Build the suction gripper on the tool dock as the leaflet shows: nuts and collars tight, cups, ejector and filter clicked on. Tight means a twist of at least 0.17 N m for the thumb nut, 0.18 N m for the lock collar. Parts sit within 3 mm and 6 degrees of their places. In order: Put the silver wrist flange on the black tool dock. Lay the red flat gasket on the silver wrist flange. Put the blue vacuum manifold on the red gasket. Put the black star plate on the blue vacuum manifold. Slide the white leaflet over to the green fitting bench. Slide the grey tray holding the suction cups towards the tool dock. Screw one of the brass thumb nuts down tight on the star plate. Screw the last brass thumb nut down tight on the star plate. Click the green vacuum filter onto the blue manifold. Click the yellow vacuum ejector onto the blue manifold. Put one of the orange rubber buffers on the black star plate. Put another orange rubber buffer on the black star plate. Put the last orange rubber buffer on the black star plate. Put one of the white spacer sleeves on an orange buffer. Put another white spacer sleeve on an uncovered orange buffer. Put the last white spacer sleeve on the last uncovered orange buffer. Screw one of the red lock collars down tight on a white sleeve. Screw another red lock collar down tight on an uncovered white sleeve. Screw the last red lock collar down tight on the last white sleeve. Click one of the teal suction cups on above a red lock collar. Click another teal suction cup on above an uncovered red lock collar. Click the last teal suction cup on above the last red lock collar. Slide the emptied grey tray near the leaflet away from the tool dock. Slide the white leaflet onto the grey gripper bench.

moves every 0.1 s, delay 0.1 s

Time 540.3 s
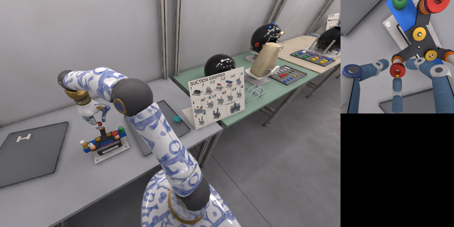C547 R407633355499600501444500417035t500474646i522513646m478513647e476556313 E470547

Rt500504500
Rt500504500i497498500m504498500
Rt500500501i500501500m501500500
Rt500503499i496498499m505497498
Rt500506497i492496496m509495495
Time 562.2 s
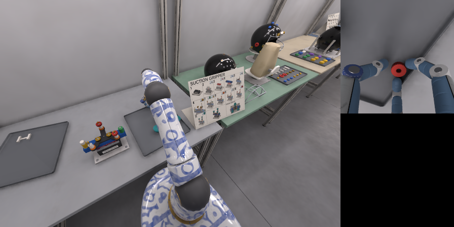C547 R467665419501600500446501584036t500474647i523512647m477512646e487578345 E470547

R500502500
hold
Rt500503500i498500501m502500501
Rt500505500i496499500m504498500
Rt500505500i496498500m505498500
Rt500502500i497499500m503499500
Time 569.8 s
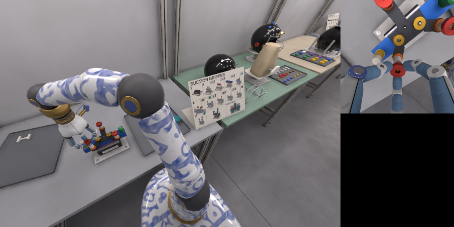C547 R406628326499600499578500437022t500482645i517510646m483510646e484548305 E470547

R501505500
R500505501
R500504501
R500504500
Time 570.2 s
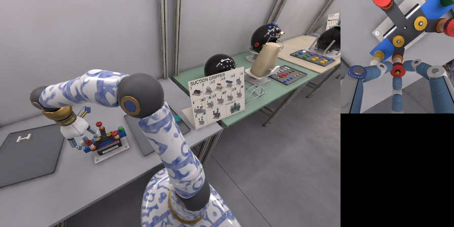C547 R406630326499600499578500437022t500482645i517510646m483510646e484548306 E470547

R500503500
R500503500t500505498m511496495
hold
hold
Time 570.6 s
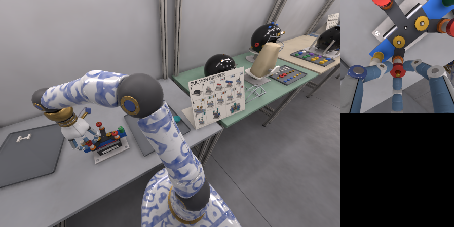C547 R406632326499600499578500437022t500482645i517510646m483510646e483548306 E470547

R501502500500523500500
R501502500500545500500
R501502500500553500500
R501502500500554500500
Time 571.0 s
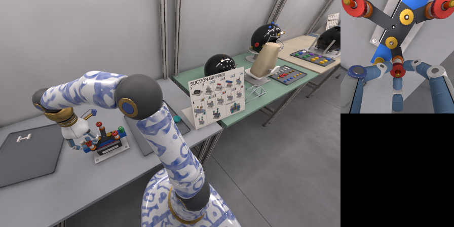C547 R407632326498600500544500410022t500482645i518509645m483511645e483548305 E470547

R501502500500554500500
R500502500500554500500
R500501500499555500500i489497496m509495496
R500501500499554500500
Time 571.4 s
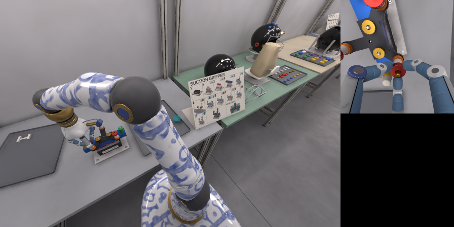C547 R407632327498600501466500406022t500482645i518509646m484511645e482547301 E470547

R500501501500555499500
R499501501500554499500
R499501501500554500500
R499501501500554500500
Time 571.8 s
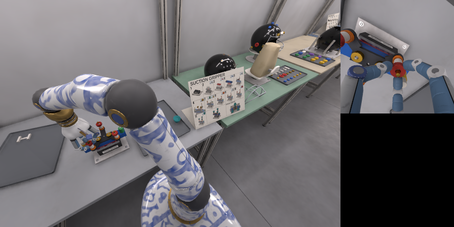C547 R408632326500600501405500469022t500482645i518510646m484510645e480547298 E470547

R499502500500554500500
R499502501500555500500
R500501501500555500500i488497495m507495497
R499501501500554500500
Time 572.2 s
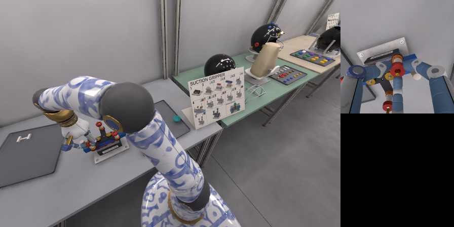C547 R408632326501600501408501539022t500481646i518510646m485510645e479547296 E470547

R499501501501554500500
R499501500500554500500i490495495m506496497
R499501501500555500500
R499501501500554500500
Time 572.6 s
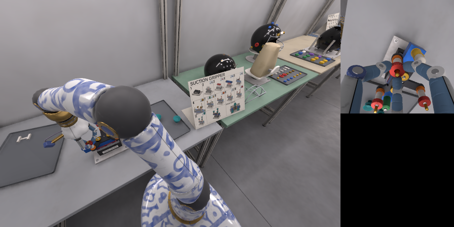C547 R408632325502600500465501594022t500480646i516511645m484509645e478547293 E470547

R500501501501554500500
R500501501501555500500i492495496
R500501501500554500500
R499501501500554500500
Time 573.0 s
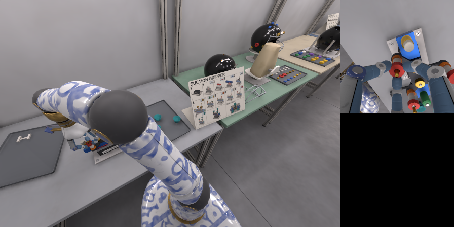C547 R407632325501600499544500590022t500480646i516510645m484509645e477547290 E470547

R499501501501554500500e495501489
R500501501501555500500t500508497i493494496
R500500501500554500500
R500500501500551500500
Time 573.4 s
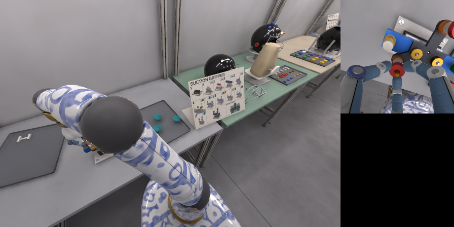C547 R407632325500600498595501530022t500481646i516510645m483509645e475548286 E470547

R500500501501531500500
R500500502501511500500i493493496
R500500502500502500500
hold
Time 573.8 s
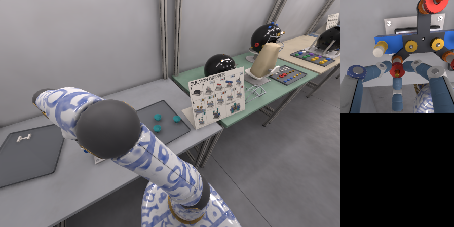C547 R406632325499600499600501493022t500481646i516510645m483510645e474548284 E470547

Rt500505498i495494497m506496498
Rt500502499i498498499m502499499
Rt500499500i501500500m499500500
Rt500499500i501501500m499501500
Rt500498500i502501500m499501500
Rt500498500i502501500m499501500
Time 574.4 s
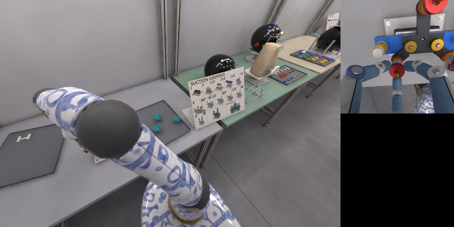C547 R406632326499600498600501493026t500479646i517511645m481511646e474548284 E470547

Rt500498500i502501500m499501500
Rm499501499
hold
R500498500500497500500
R500496499500492500500t500499500i501500500m499500500
R500496500500477500500t500498500i502501501m499501501
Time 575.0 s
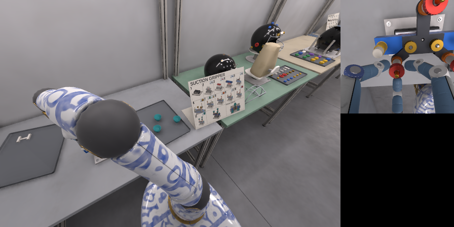C547 R406632326499600498600501495030t500477646i519512645m480512645e474548285 E470547

R500498500500461500500i503501501m498501501
R500500500500452500500
R501500500500448500500t500499501m499500501
R501500500500447500500m499500501
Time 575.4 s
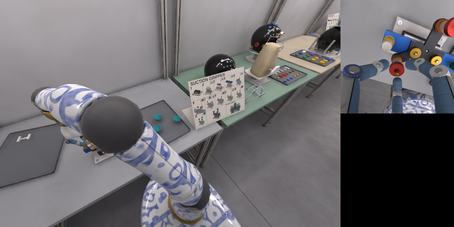C547 R407631325500600499589500545034t500475646i522513646m478513646e476547287 E470547

R500500500500446500500
R499500500500447500500
R500500500500446500500
R500500500500446500500
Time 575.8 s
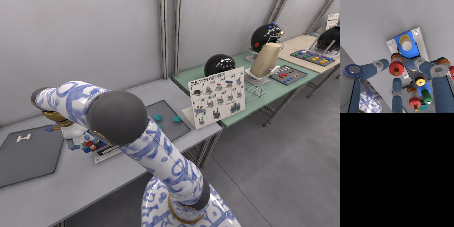C547 R407631325501600499529500596036t500474647i522513646m477513647e477547290 E470547

R500500500500447500500
R500500500499447500500
R501500500499447500500
R501500501500446500500
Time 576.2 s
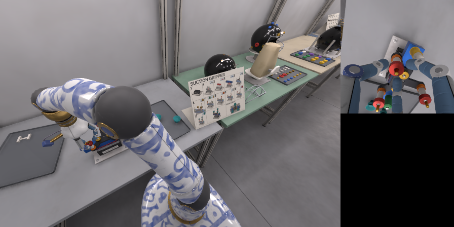C547 R408631325501600500442500581036t500474647i522513646m477513647e479547294 E470547

R500499501500446500500
R500499500500446500500
R500500500500446500500
R500500500500446500500
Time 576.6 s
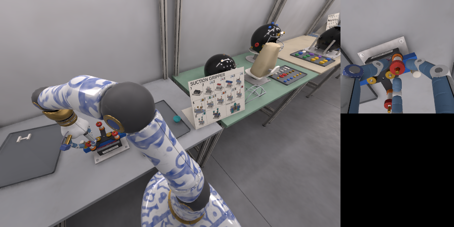C547 R408631326501600501403500523036t500474647i522513646m477513647e480547296 E470547

R500500500500446500500
R500500500500446500500
R500499500500447500500e501501503
R500499500500447500500
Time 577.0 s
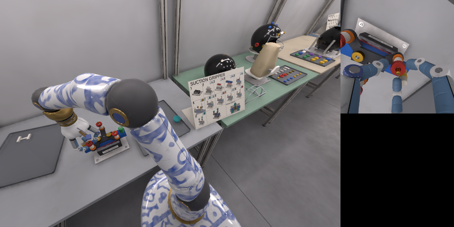C547 R408631327499600501417500444036t500474647i522513646m477513647e481547299 E470547

R500500499500447500500
R500500500500446500500
R500500500500447500500
R500500500500447500500
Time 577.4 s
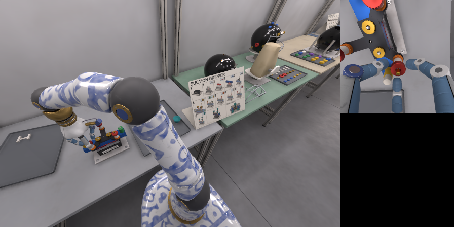C547 R407631327499600500494500400036t500474647i522513646m477513647e482548302 E470547

R500500500500447500500
R500501500500449500500
R501502500500453501500
R501503500500469501500
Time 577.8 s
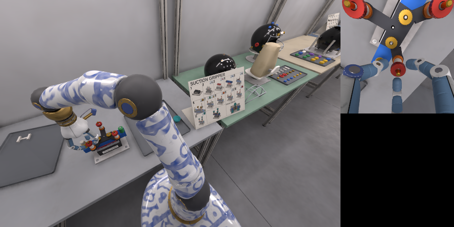C547 R406631326499600499559500419036t500474647i522513646m477513647e483548305 E470547

R501504500500487500500t500504500i498499500m503499500
Rt500506500i496498500m505498500
Rm505498500
Ri496497500m504498500
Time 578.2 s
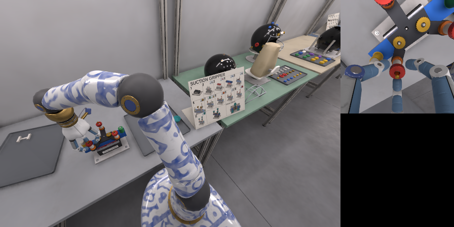C547 R407632326499600499580500439029t500479647i520512646m480512647e484548306 E470547

R500500500500500500500t500503499i497498499m504498499
Rt500507497i494496497m507495496
R500500500500504500500t500504498i497498498m504497497
R500500500500523500500m505497497
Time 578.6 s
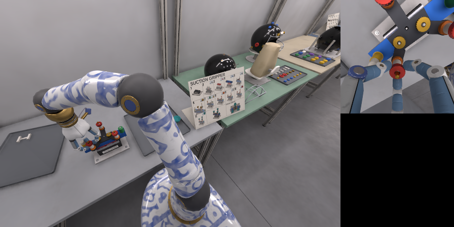C547 R407632326499600499580500440024t500481647i517510646m482511647e484549306 E470547

R500499500500543500500t500504498i496498498m506496497
R500499500500552500500t500506498i494497497m507495497
R500499500500553500500t500507497i492497496m507494496
R500499500500553500500i491496496m508493496
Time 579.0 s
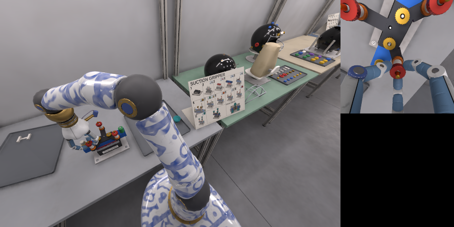C547 R407633326498600499537500407024t500481646i518510646m483511646e483548304 E470547

R500499500500554500500t500508497i490496496
R500499500500554500500
R500499500500554500500
R500498500500554500500
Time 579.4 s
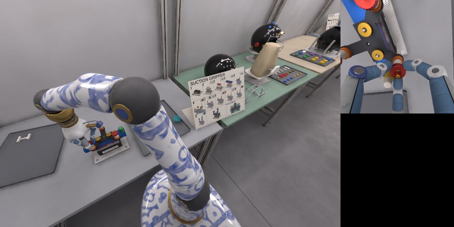C547 R407633326499600501458500409023t500482646i518510646m484511646e482547301 E470547

R500498500500554500500
R500499500500553500500
R500499500500554500500
R500499501500553500500
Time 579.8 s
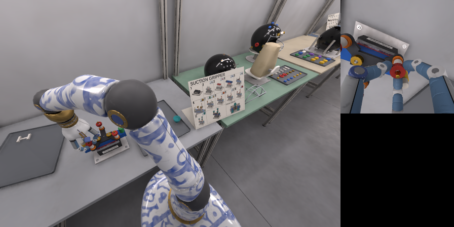C547 R408633326500600502405500468023t500481646i518510646m484511646e481547297 E470547

R500499501500554500500
R500499501500554500500
R500499501500554500500
R500499501500554500500i490497496m506493497
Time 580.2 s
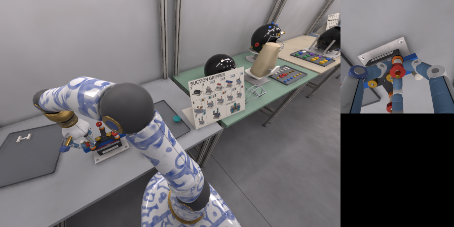C547 R408632326501600501412500547023t500481647i518510646m484510646e479547295 E470547

R500499501500554500500
R500499501500554500500e496500490
R500500500500554500500
R501500500500553500500t500507497i492497497m506495497
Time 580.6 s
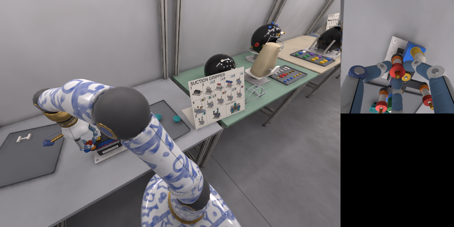C547 R408632325502600500474501597023t500481647i517510646m483510646e478547292 E470547

R501499501500553500500i493496497
R500499501501554500500i494497497m506496497
R500499501501554500500t500507497m506497497
R501499501500554500500
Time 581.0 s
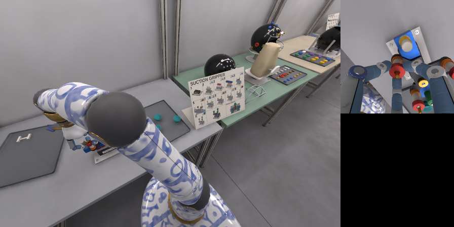C547 R407632325501600499552501585023t500481647i516510646m483509646e476547288 E470547

R501499501500553500500
R501499501500554500500i494496497m506496497
R501499500500550500500t500508496m507495497
R501499500500531500500
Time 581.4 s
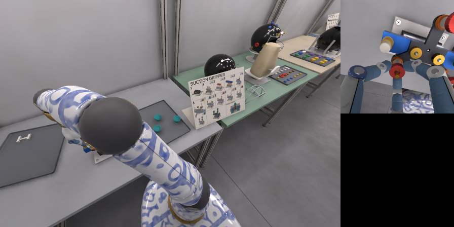C547 R407632326500600498598501520023t500481647i516510645m483510646e475548286 E470547

R501499500500511500500i493496497m507495496
Rt500509496i493495496m508494496
R500498501
Ri492495496
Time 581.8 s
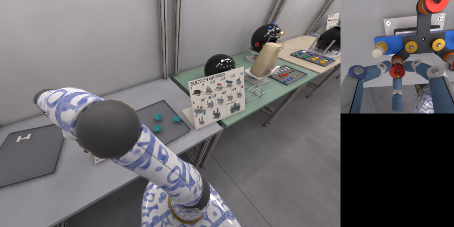C547 R407633326499600498600501492023t500481646i516510645m483510646e474548284 E470547

hold
Rt500507497i494496497m506496497
Rt500502499i498499499m502498499
Rt500499500i501500500m499500500
Rt500499500i501501500m499501500
Rt500498500i502501500m499501500
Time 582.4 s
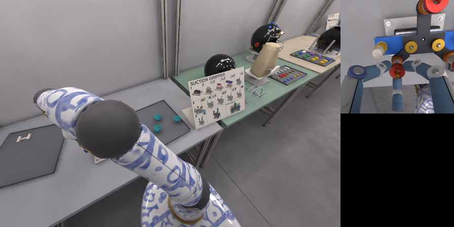C547 R407632326499600498600501492025t500480647i517510645m482511647e474548284 E470547

Rt500498500i502501500m499501500
Rt500497500i503501500m498501499
Rt500497500i502501500m498501499
Rt500497500
Ri502501501
R500500500500499500500m499500501
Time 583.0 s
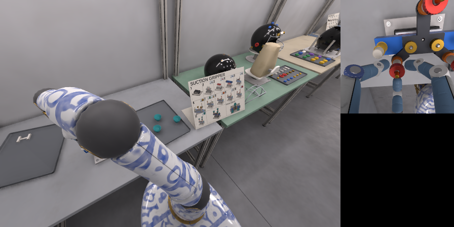C547 R406632326499600498600501492032t500475647i520512645m479512646e474548284 E470547

R501498500500497500500i502501501
R501496500500492500500
R501496500500477500500
R500498500500461500500
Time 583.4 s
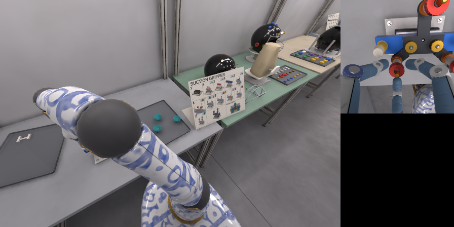C547 R407631326499600498600501498035t500475647i522513646m478513647e475548285 E470547

R500500500500452500500
R500500499500448500500
R500500500500447500500
R500500500500447500500
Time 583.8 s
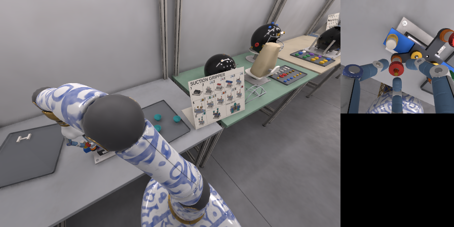C547 R407631325501600498578501562035t500474647i522513646m478513647e476547287 E470547

R500500500500447500500
R500499500500446500500
R500499500500446500500
R500500500500446500500
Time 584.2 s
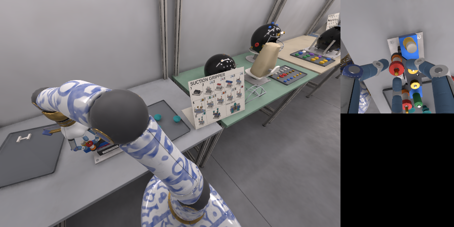C547 R408631325502600500499500600035t500474647i522513646m478513647e478547291 E470547

R500500500500446500500
R500500500500447500500
R501500500499447500500
R501500500499446500500
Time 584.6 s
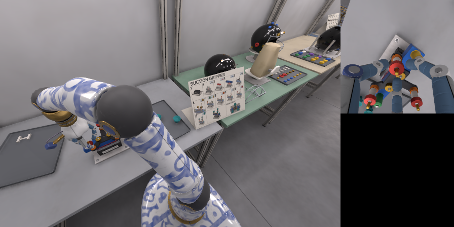C547 R408631325501600501434500575035t500474647i522513646m478513647e479547293 E470547

R500500500500446500500e501500503
R499500500500446500500
R499500500500446500500
R500500501500446500500
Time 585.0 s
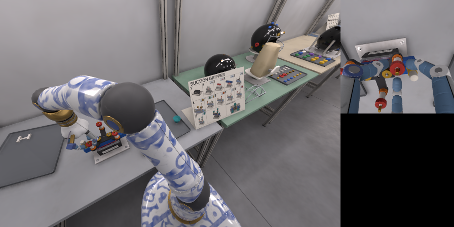C547 R408631326500600501400500503035t500474647i522513646m478513647e480547296 E470547

R501499500500446500500
R500499499500446500500
R500500500500446500500
R500500500500447500500
